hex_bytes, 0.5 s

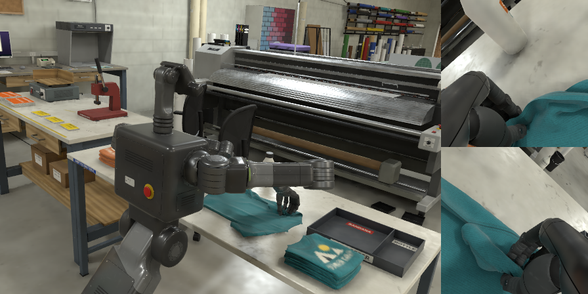R 310 755 1485, 0 100 0, 67 0 74, 17, tips 15 31 125, 21 61 126, 4 64 125, -12 62 122, -28 65 109. L 136 762 1747, 0 100 0, -67 0 -75, 0, tips 14 -35 125, 21 -49 125, 3 -49 126, -13 -47 122, -27 -49 110. Base. Camera 778, 2 31 95, 100 -6 0

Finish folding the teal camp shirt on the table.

800800800800800800FFF7FB84E8038017947FF8007988027FF7867FC7FD7AC800800800800800800800FFF800800800800800800800800800800800800800800800800800800
